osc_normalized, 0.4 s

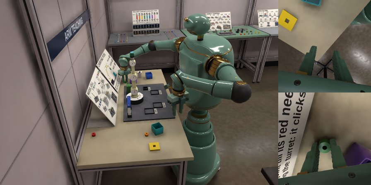R 474 -543 869, 1 1 -100, -95 -30 -1, 22. L 333 305 1049, -1 0 -100, -98 -21 1, 33. Base. Camera 753 1172 1727, -20 -84 -50, -97 26 -5

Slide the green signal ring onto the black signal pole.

[-0.005, 0.080, 0.188, 0.000, 0.002, 0.128, 0.70, 0.000, 0.000, 0.000, 0.000, 0.000, 0.000, 0.41, 0.000, 0.000, 0.000]
